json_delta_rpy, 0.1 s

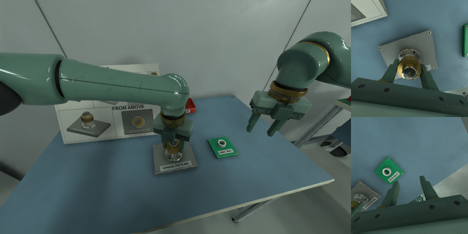R 402 -340 132, 0 0 -100, -50 -87 0, 50. L 450 -66 62, 0 0 -100, -52 -85 0, 49. Base. Camera 204 -19 401, 75 -17 -64, -22 -98 0

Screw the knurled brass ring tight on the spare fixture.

{"left": {"position": {"x": 0.1, "y": 0.1, "z": -0.8}, "rotation": {"roll": 0.0, "pitch": 0.0, "yaw": -11.8}, "grip": 0.36}}
